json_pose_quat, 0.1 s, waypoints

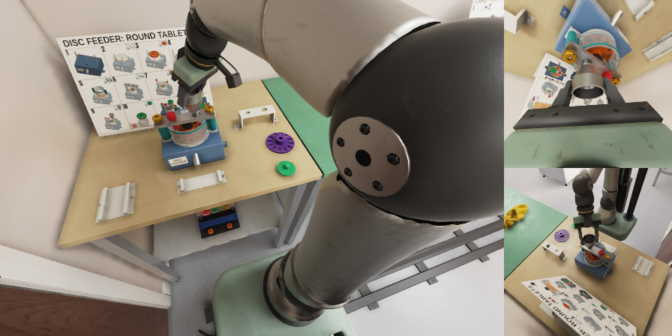R 494 148 200, 36 35 -87, -70 71 0, 57. Base. Camera 4 128 485, 59 -18 -79, -29 -96 0
{"arm": {"position": [0.494, 0.148, 0.200], "rotation": [0.241, -0.366, 0.894, 0.096], "gripper": 0.057}, "base": [0.000, 0.000, 0.000]}

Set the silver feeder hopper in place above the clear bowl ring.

{"arm": {"position": [0.494, 0.148, 0.194], "gripper": 0.047}}
